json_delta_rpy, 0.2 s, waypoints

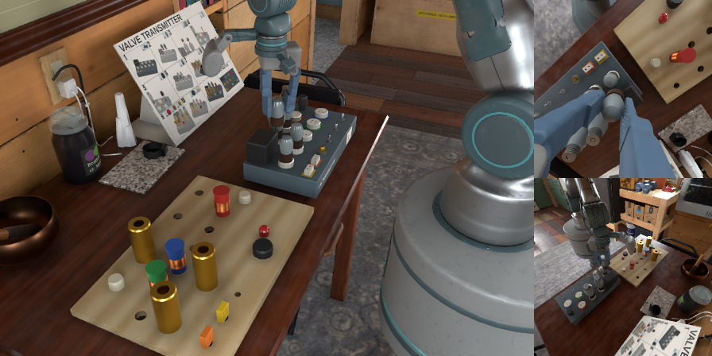R 528 -63 193, 0 1 -100, 67 74 1, 30. Camera -32 693 696, 48 -64 -59, -80 -60 0

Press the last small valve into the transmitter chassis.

{"arm": {"position": {"x": 3.4, "y": -71.3, "z": 9.6}, "rotation": {"roll": -0.7, "pitch": 0.1, "yaw": 0.0}, "grip": 0.00}}
